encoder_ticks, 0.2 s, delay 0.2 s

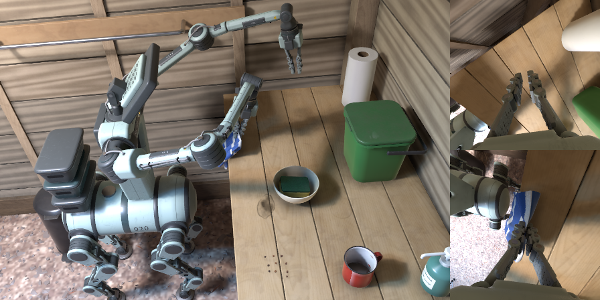R joints 112 20 -96 87 -56 94 -23, 486 5 902, -23 8 -97, 97 1 -23, 3. L joints 120 18 -117 34 -63 94 -98, 744 255 1008, 19 0 -98, 92 -34 18, 13. Torso joints 235. Camera 454 -1217 1935, -1 74 -67, 100 -4 -7
3322,2278,955,3040,1416,3117,1785,3,3412,2258,718,2434,1331,3117,934,13,235

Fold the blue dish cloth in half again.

3285,2238,947,2919,1407,3149,1710,0,3412,2257,718,2433,1331,3118,934,13,235
